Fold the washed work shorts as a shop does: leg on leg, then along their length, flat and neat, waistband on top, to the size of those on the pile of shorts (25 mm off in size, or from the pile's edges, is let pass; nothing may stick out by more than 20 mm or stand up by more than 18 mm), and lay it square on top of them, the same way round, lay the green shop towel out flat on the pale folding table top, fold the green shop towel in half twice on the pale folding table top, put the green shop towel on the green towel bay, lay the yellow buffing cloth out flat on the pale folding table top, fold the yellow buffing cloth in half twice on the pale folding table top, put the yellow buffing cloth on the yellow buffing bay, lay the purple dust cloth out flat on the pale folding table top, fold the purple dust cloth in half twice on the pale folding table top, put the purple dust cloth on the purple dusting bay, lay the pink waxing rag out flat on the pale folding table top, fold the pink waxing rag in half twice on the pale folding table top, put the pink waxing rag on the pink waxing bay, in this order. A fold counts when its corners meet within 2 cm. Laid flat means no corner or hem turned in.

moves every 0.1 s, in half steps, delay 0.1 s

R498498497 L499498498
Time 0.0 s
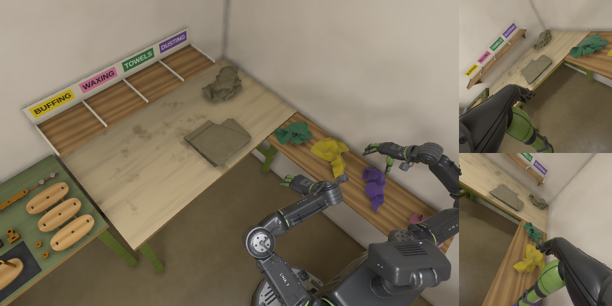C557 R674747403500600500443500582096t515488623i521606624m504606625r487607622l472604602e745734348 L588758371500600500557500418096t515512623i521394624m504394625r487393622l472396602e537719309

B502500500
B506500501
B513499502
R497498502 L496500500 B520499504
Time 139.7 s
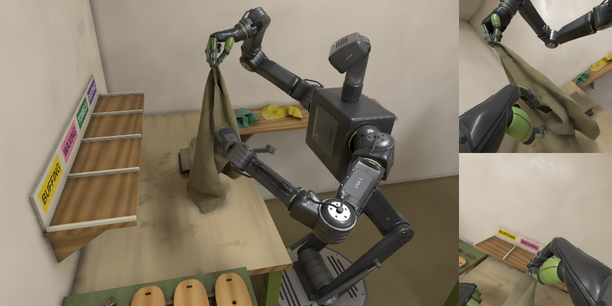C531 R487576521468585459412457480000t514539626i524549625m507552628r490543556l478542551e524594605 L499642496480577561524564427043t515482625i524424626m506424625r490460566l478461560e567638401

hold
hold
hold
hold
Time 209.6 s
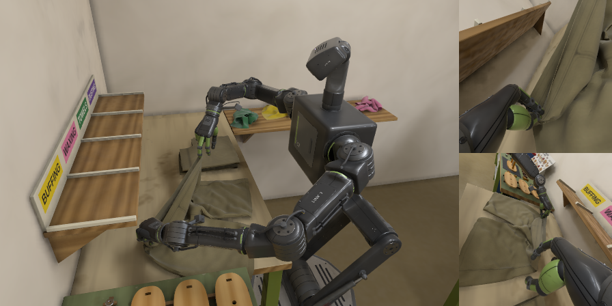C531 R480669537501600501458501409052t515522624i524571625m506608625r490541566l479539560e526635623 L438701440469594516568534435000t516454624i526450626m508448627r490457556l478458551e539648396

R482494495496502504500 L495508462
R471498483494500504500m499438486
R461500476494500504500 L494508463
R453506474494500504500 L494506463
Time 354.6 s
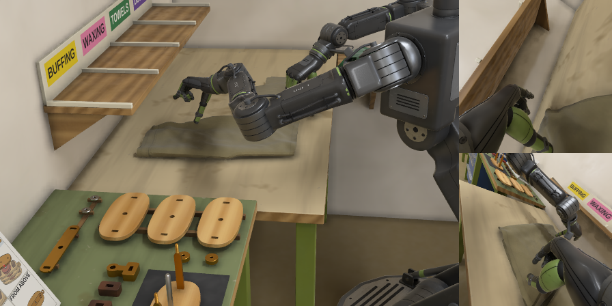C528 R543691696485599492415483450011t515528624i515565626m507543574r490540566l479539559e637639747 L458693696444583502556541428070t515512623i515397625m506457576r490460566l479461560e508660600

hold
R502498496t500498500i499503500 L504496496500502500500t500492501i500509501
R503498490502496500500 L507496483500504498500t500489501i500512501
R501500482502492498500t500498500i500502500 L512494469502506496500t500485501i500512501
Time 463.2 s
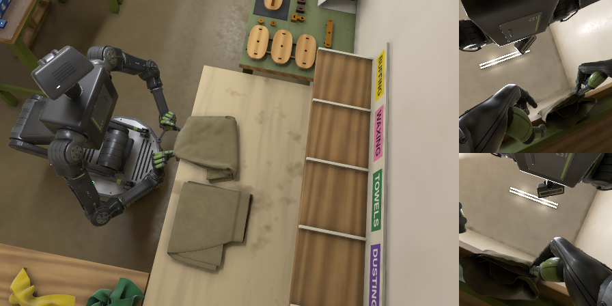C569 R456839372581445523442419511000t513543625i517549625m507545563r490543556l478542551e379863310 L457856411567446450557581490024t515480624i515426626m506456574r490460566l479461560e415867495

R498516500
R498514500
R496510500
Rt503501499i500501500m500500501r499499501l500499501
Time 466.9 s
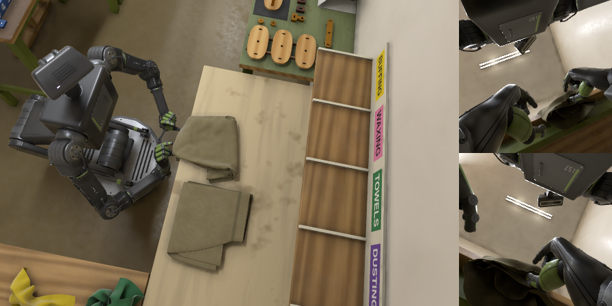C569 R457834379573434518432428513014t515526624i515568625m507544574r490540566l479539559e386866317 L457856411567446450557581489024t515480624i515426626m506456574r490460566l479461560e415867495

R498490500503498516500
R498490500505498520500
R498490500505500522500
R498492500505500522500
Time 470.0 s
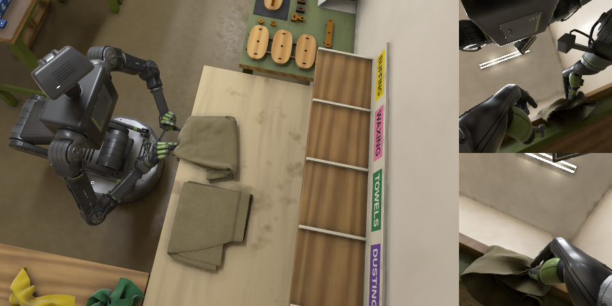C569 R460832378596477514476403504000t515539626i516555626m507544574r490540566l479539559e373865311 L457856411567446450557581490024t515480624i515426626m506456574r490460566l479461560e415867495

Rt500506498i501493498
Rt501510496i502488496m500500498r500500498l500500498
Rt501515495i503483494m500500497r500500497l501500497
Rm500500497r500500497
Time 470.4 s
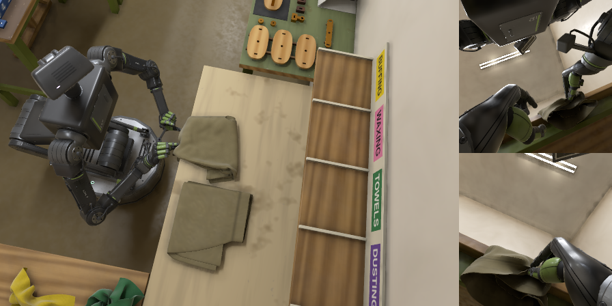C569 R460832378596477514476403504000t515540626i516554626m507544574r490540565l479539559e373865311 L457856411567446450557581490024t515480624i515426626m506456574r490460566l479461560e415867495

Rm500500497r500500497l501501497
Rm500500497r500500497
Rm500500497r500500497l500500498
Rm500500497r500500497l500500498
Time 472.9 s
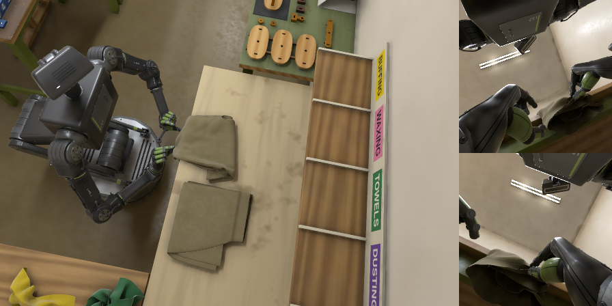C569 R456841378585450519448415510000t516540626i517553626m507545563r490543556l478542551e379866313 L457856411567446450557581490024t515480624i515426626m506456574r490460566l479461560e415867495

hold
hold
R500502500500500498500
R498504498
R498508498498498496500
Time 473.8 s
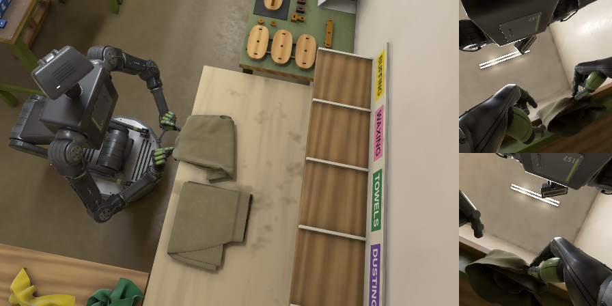C569 R456844378582447521445417510000t516540626i517553626m507545563r490543556l478542551e380866314 L457856411567446450557581490024t515480624i515426626m506456574r490460566l479461560e415867495

R500508498
hold
hold
hold
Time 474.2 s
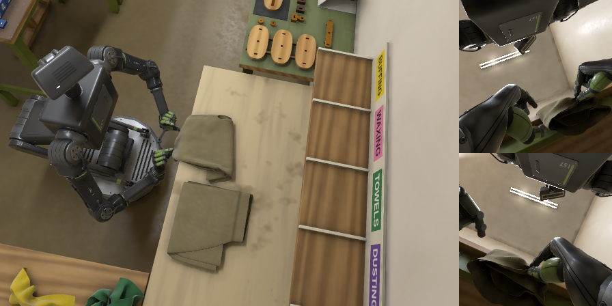C569 R455846377581445522442419510000t516540626i517553626m507545563r490543556l478542551e381866315 L457856411567446450557581490024t515480624i515426626m506456574r490460566l479461560e415867495

hold
hold
R500500500t500512496i501488496m500500501r500500501l500500501
R500502502t499500499i499500499m500499505r500499504l500500503
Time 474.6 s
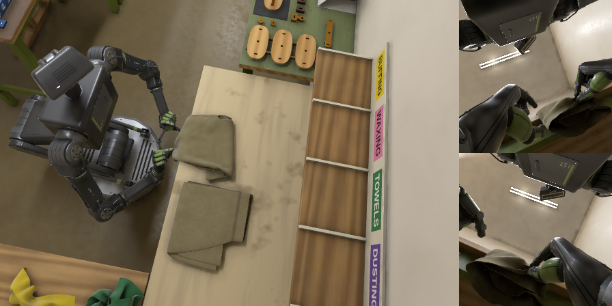C569 R455846377581445522442419510000t516540626i517553626m507545563r490543556l478542551e381866315 L457856411567446450557581490024t515480624i515426626m506456574r490460566l479461560e415867495

Rt500488499i498516501m500499506r500498508l501498506
Rt500486498i498519500m500498508r500499505l501498506
Rt500486498i499518499m499500507
Rt500493499i500506498m500500502r500500502l500499503
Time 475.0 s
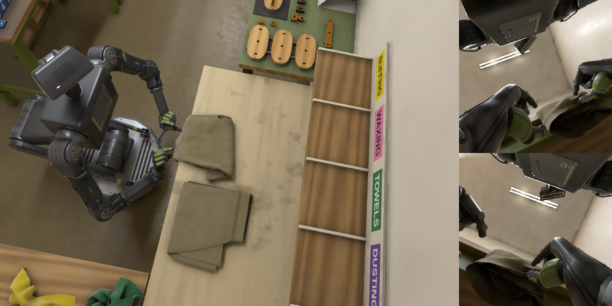C569 R455846378581445522442419510007t516531625i515564627m507543569r490541563l479540557e381866315 L457856411567446450557581490024t515480624i515426626m506456574r490460566l479461560e415867495

Ri500500499m500500502
Rr500500502
Rm500500502r500500502
R498500500
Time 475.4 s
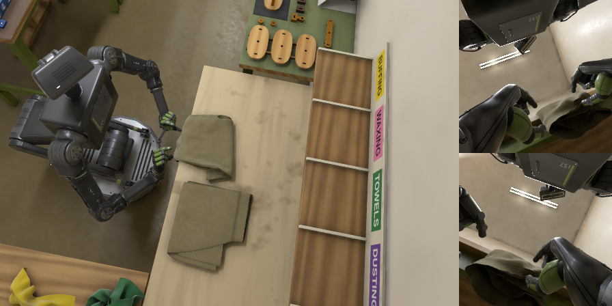C569 R455846378581445522442419510017t515524624i515570625m507543574r490541565l479539560e381866315 L457856411567446450557581490024t515480624i515426626m506456574r490460566l479461560e415867495

Rr500499501
hold
hold
hold
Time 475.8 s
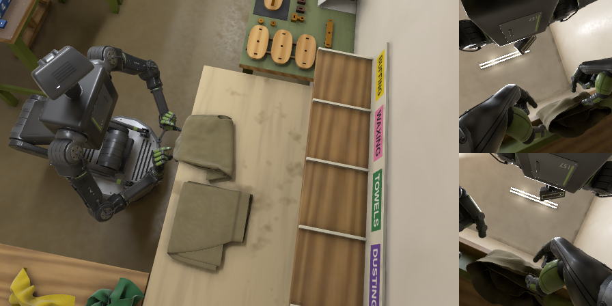C569 R455846378581445522442419510017t515524624i515570625m507543574r490540566l479539560e381866315 L457856411567446450557581490024t515480624i515426626m506456574r490460566l479461560e415867495

hold
R498502500
R494506498
R490512495498500500500
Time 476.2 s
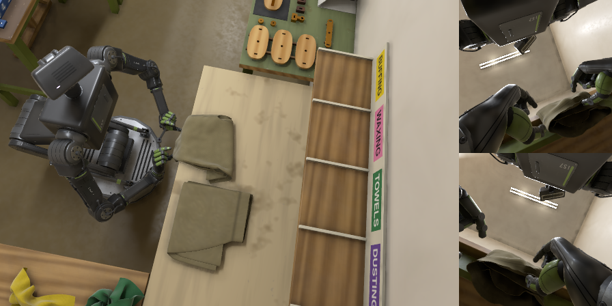C569 R455847378581445522442419510017t515524624i515570625m507543574r490540566l479539560e381866315 L457856411567446450557581490024t515480624i515426626m506456574r490460566l479461560e415867495

R490516495
R488516495
R486516497500498500500
R486516497
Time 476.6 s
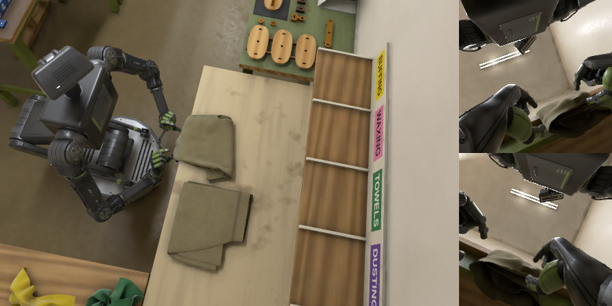C569 R452850376581445522442419511017t515524624i515570625m507543574r490540566l479539560e379866315 L457856411567446450557581490024t515480624i515426626m506456574r490460566l479461560e415867495

R488514495
R490510495
R494508498
R496504500
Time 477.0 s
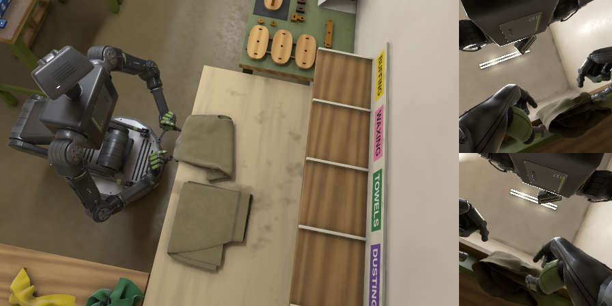C569 R450853376581445523442419511017t515524624i515570625m507543574r490540566l479539560e378867314 L457856411567446450557581490024t515480624i515426626m506456574r490460566l479461560e415867495

hold
hold
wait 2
R503500492498498498500t500487500i500513500 L502500502498500496500t500511500i500489500
R503502482498498494500t500475500i500525500 L504498502499500492500t500522500i500478500
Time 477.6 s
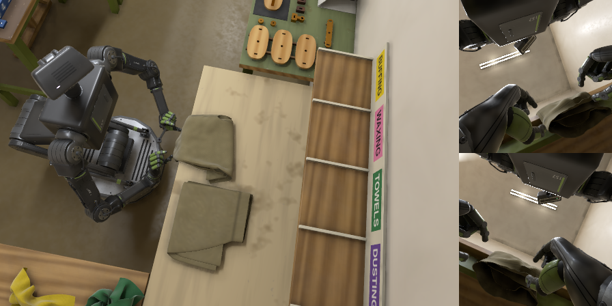C569 R449853376581445523442419511017t515524624i515570625m507543574r490540566l479539560e378867314 L457856411567446450558581489024t515480624i515426626m506456574r490460566l479461560e415867495

R502504474499500490500t500476500i500524500 L508498503499500490500
R502504472497500488500 L510498503499500488500
R508504468497500486500i500504500 L512496501497500486500
R512502467497500486500 L514494499497500486500
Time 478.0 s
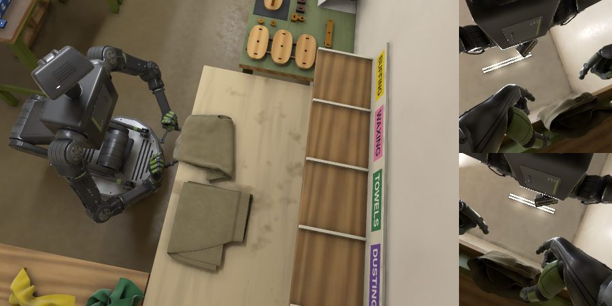C569 R450854370576440525436424512056t515499624i515596625m507543574r490540566l479539560e380865313 L458856412562439450564576488056t515501624i515405626m506456574r490460566l479461560e418866492

R518500473497500484500 L516494497497500484500
R521496481497500484500 L520492495497500484500
R529488486497500484500 L524486494497500484500
R533482486497500484500 L526480494497500484500
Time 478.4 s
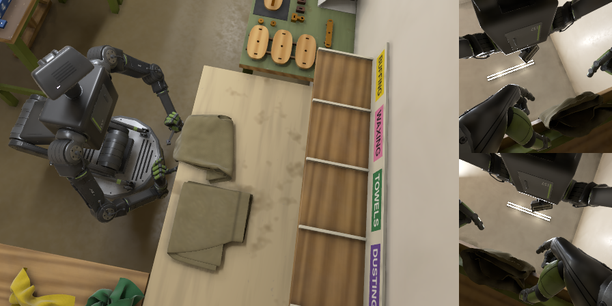C569 R453854365569433526428432513057t515498624i515596626m507543574r490540566l479539560e384865314 L461854411555432452572568487057t515502624i515404626m506456574r490460566l479461560e421866488

R531478490497500484500 L524476494495500484500
R522476495497500484500 L518474493497500484500
R514476503 L509476491499500490500
R505480510500502496500 L501478486
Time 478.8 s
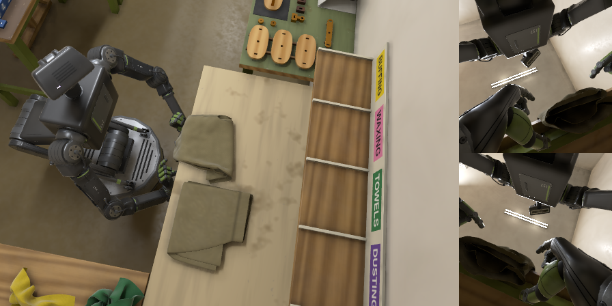C569 R459849363559425528420442515057t515498624i515596626m507543574r490540566l479539560e393862317 L466849410546424453580557485057t515502624i515404626m506456574r490460566l479461560e428863483

R501484520 L495480480
R502486526500500500500 L494482476
R500488528 L493488478
R500490524 L493492484
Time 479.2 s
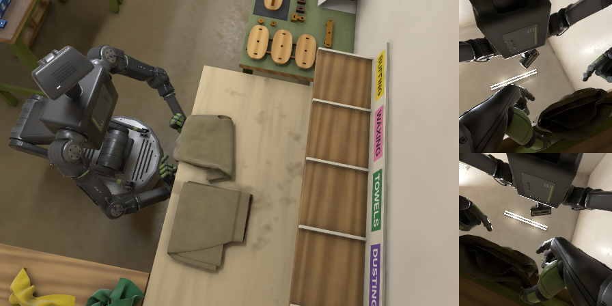C569 R460846366559424527419443515057t515498624i515596626m507543574r490540566l479539560e394863318 L466845406545424454581557485057t515502624i515404626m506456574r490460566l479461560e428863482

R499492514 L497496492
L498498498
hold
hold
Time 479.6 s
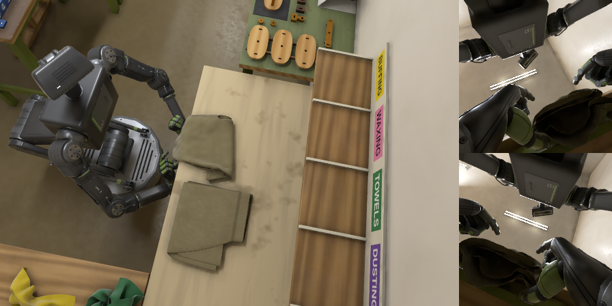C569 R460845370559424528419443515057t515498624i515596626m507543574r490540566l479539560e394863318 L465845403546424454581557485057t515502624i515404626m506456574r490460566l479461560e428863480

hold
hold
L498498500
R498498502
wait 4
R498494502t500514500i500489500 L500502500t500488500i500510500
R496492504 L498506500
R490490505500500502500t500513500i500490500 L496504498t500488500i500510500
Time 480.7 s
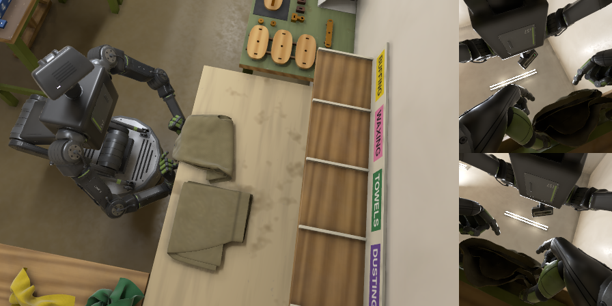C569 R460844370559424528419443515046t515505624i515590626m507543574r490540566l479539560e394863318 L465845403546424454581557485048t515496625i515410626m506456574r490460566l479461560e428863480

R486490507502500504500t500505500 L494502500502500502500t501500500i500504500
R482490507502500506500t500504500i500496500 L486496501502500506500t500496500i500503500m500500499r500500499l500500499
R478490507501500508500i500496500e471506486 L478492505501500508500i500503500m501500500r499500500l501500500
R476490506501500510500t500499500i500500499 L474490504501500510500i500503500
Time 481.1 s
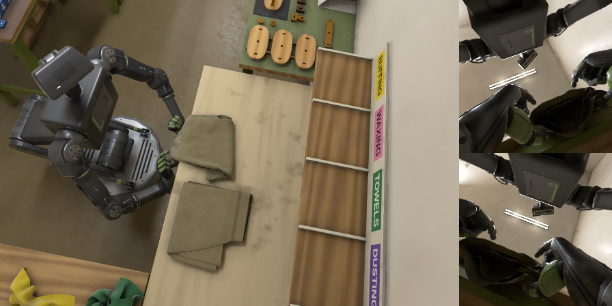C569 R457843371561426527421440514035t515513624i515583626m507543574r490540566l479539560e391863316 L463846403547425453579559485039t515491625i515417626m506456574r490460566l479461559e427864481

R474492506501500510500t500504500i500496500m500500499r500500499l500500499 L472490506501500510500t500501500i500500499
R476490504501500508500t500499500i500499500m499500500r500501500l501500500 L472490506501500508500t500496500i500504500m500500499r500500499
R476490502501500508500t500504500i500495500m500500499r500500499 L474488506501500508500t500498500i500502500m499500500r501500500
R478488505501500510500t499500500i500499500m500500501r500500501 L474486504501500512500t500496500i500505500r500500499
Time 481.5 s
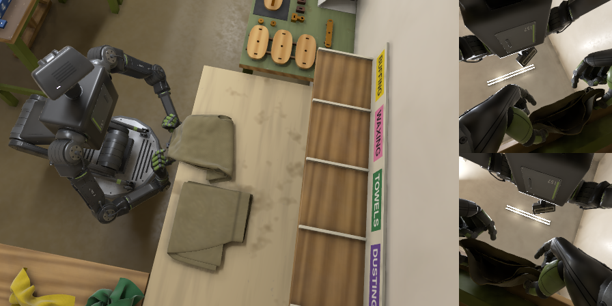C569 R452841372567430526426434514031t515515624i515579625m506543574r490540566l479539559e385863312 L458844404552430452575565486035t515488624i515419625m507456574r490460566l479461560e424865488

R480484507503500514500 L478484505503500514500t500499500i500500499r500499500
R482482505503500514500t500499500i500501500 L478484505503500514500i500499500
R482482503503500514500i500501500 L480482505503500514500
R482482503503500514500 L480480503503500514500
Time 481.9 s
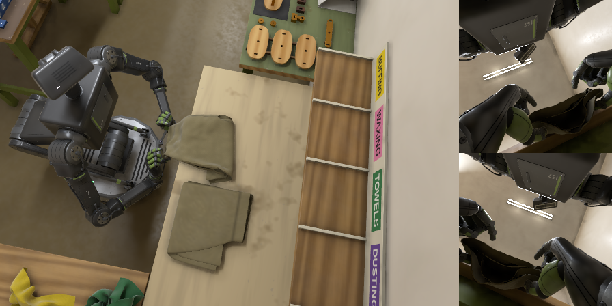C569 R448839373573436525432427513031t515515624i515578625m506543575r490540567l479539560e379862309 L453841405559436451568572488031t515485624i515422625m506457574r490460566l479461560e420865494

R482480505501500514500 L484480503501500514500
R484480503501500514500 L486482503501500512500
R488482501503500512500 L488482503501500510500
R492486501503500508500 L490484503501500510500
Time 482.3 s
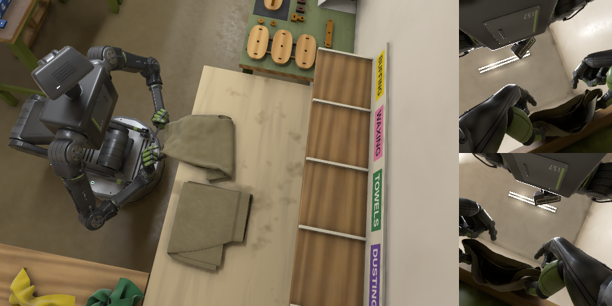C569 R444835374580445523442419511031t515514624i515579625m506543575r490540567l479539560e372860304 L449837405566444450559580489031t515485624i515421626m506457574r490459566l479461560e416864499

R494490502502500506500 L494488504501500508500
L496492502
hold
R500498500
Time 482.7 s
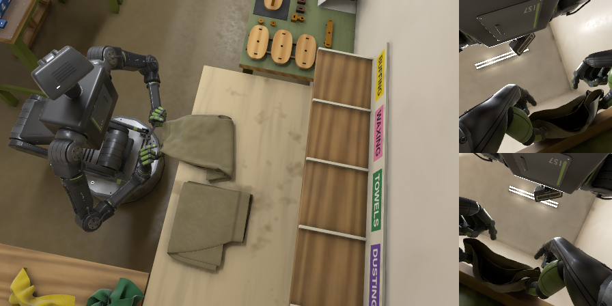C569 R443833374582448523445417510031t515514624i515579625m506543575r490540567l479539560e371860303 L448835406569448450556583490031t515485624i515421626m506457574r490459566l479461560e415864501

hold
hold
hold
L502500498
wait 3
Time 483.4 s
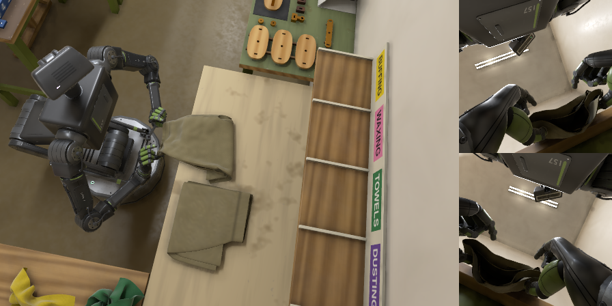C569 R443833374582448523445417510031t515514624i515579625m506543575r490540567l479539560e371860303 L448835406569448450556582490031t515485624i515421626m506457574r490459566l479461560e415864500

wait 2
R502498500500500502500t500501500i500499500 Lt500499500i500501500
R502498500502500504500t500505500i500495500 L500498500500500502500t500495500i500505500
R502498500501500508500 L500498500502500504500i500505500
R504498500501500514500t500505500i500495500 L500498502502500506500t500495500i500505500
R506498500503500518500t500501500i500499500 L500498502501500508500t500498500
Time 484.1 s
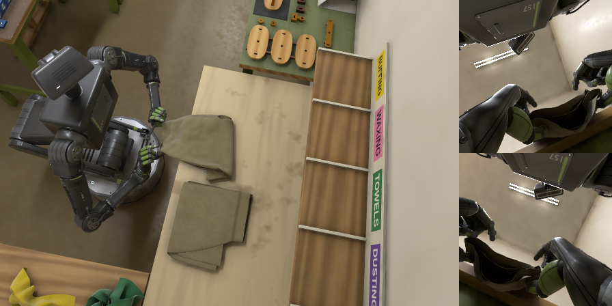C569 R444833374585451522449415510026t515518624i515574625m506543575r490540567l479539560e371859303 L448835406570449449554584491026t515481625i515425626m506457574r490459566l479461560e415864501

R504496500505500520500t500504499i500495499m500500499r500500499l500500499 L500498500501500510500t500494499i500507499m500500499r500500499l500500499
R504496500505500522500t500503500i500499500l499500500 L500498500501500510500t500498500i500503500m501500500r500501500l499500500
R506496498505498522500t500503500i500496500 L500498500501500510500t500494499i500507499m500500499r500500499l500500499e486504505
R508496499505498522500t500499500i500501500 L502500500501500510500t500501500i500499500m500500501r500500501l500500501
